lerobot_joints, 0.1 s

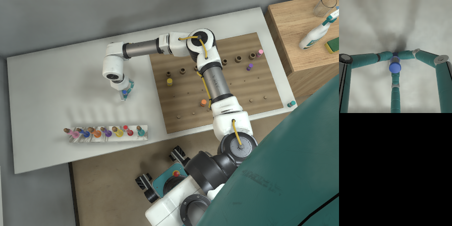R joints 85 30 -104 80 -93 72 28, 560 -84 18, 0 0 -100, -92 -40 0, 13, tips 0 -12 198, 10 6 199, -13 8 199. Torso joints 382. Base. Camera 91 1 1212, 20 -16 -97, -62 -79 0
{"j1.pos": 84.5, "j2.pos": 30.0, "j3.pos": -103.8, "j4.pos": 80.2, "j5.pos": -93.3, "j6.pos": 71.9, "j7.pos": 27.9, "grip.pos": 8, "thumb_x.pos": 0.0, "thumb_y.pos": -12.4, "thumb_z.pos": 198.5, "index_x.pos": 10.2, "index_y.pos": 5.5, "index_z.pos": 198.9, "middle_x.pos": -12.8, "middle_y.pos": 7.6, "middle_z.pos": 199.1, "t1.pos": 381.9, "forward.pos": 0.0, "left.pos": 0.0, "turn_left.pos": 0.0}

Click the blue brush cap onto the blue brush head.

{"j1.pos": 84.7, "j2.pos": 30.0, "j3.pos": -103.8, "j4.pos": 80.3, "j5.pos": -93.2, "j6.pos": 72.1, "j7.pos": 27.9, "grip.pos": 0, "thumb_x.pos": 0.0, "thumb_y.pos": -4.2, "thumb_z.pos": 195.8, "index_x.pos": -2.5, "index_y.pos": -1.4, "index_z.pos": 194.1, "middle_x.pos": 1.0, "middle_y.pos": 0.1, "middle_z.pos": 194.0, "t1.pos": 381.9, "forward.pos": 0.0, "left.pos": -0.1, "turn_left.pos": 0.0}
